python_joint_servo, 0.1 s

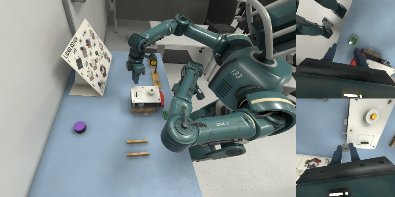R joints 102 10 -98 69 -77 88 -154, 526 -16 154, -1 0 -100, -54 84 0, 25. L joints 93 26 -88 131 94 -91 40, 279 51 120, 0 0 -100, 91 43 0, 54. Torso joints 382. Base. Camera 436 550 675, 0 -66 -75, -98 -14 12
right.servo_j([1.775, 0.171, -1.716, 1.208, -1.338, 1.542, -2.690])
right.gripper.move(0.025)
left.servo_j([1.616, 0.447, -1.529, 2.281, 1.640, -1.592, 0.704])
left.gripper.move(0.054)
torso.move(0.382)
base.move(0.000, 0.000, 0.000)

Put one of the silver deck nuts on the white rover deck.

right.servo_j([1.751, 0.116, -1.714, 1.140, -1.360, 1.534, -2.823])
right.gripper.move(0.000)
